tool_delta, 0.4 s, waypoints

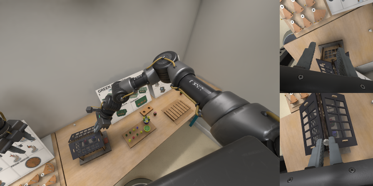R -249 585 286, -55 80 -26, -43 0 90, 12. L -501 502 171, 0 100 0, 4 0 100, 44. Base. Head -20 46. Camera 796, 0 72 70, 100 0 0

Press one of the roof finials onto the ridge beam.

R496500505500499501494 L501500500500501500500 B500500501 E501500
